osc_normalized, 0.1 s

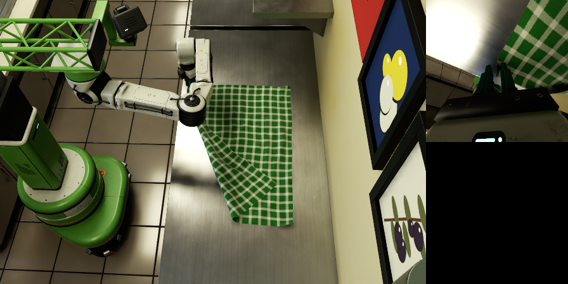R 639 245 915, 0 0 -100, 64 -77 1, 20. Camera 871 -966 2339, -7 54 -84, 100 6 -5

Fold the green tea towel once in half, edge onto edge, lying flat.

[0.001, 0.000, 0.002, 0.000, 0.000, 0.000, 0.58]
